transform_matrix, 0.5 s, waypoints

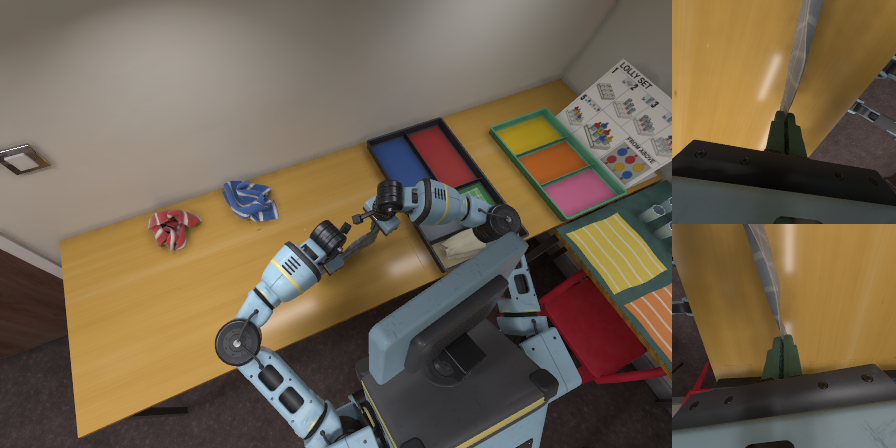R 571 -77 962, 7 2 -100, 97 23 7, 2. L 524 123 961, 7 3 -100, -97 -22 -8, 2. Base. Camera 179 275 1943, 41 -22 -89, -40 -92 4
right matrix: -0.227 0.972 0.067 0.571 0.974 0.226 0.019 -0.077 0.003 0.069 -0.998 0.962; gripper: 0.002
left matrix: 0.226 -0.971 0.072 0.524 -0.974 -0.225 0.026 0.123 -0.009 -0.076 -0.997 0.961; gripper: 0.002
base: 0.000 0.000 0.000

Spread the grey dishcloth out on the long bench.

right matrix: -0.488 0.863 0.132 0.586 0.873 0.481 0.088 -0.031 0.012 0.158 -0.987 0.964; gripper: 0.000
left matrix: 0.485 -0.864 0.133 0.488 -0.875 -0.476 0.091 0.142 -0.016 -0.161 -0.987 0.964; gripper: 0.000
